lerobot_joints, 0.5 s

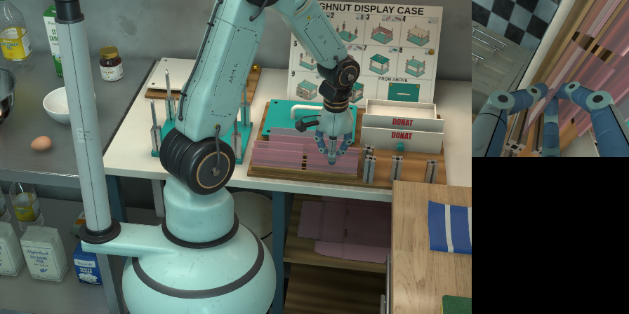R joints 44 17 126 10 32 -50, 264 -267 74, 0 0 -100, 100 -3 0, 6, tips 0 -12 148, 11 7 147, -7 5 148. Torso joints 280. Base. Camera -1046 -285 1088, 77 16 -61, 17 -98 -3
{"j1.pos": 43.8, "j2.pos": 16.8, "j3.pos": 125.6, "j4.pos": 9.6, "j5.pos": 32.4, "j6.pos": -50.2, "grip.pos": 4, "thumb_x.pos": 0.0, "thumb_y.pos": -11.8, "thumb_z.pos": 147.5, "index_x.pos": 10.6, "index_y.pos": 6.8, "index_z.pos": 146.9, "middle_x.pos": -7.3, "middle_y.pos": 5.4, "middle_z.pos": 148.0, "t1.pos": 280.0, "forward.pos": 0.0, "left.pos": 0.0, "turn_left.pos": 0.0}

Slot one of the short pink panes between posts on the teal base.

{"j1.pos": 44.0, "j2.pos": 14.5, "j3.pos": 125.2, "j4.pos": 9.0, "j5.pos": 35.1, "j6.pos": -49.7, "grip.pos": 19, "thumb_x.pos": 0.0, "thumb_y.pos": 16.2, "thumb_z.pos": 128.5, "index_x.pos": -19.5, "index_y.pos": -12.0, "index_z.pos": 122.7, "middle_x.pos": 21.9, "middle_y.pos": -14.2, "middle_z.pos": 120.1, "t1.pos": 280.0, "forward.pos": -0.1, "left.pos": 0.0, "turn_left.pos": 0.0}
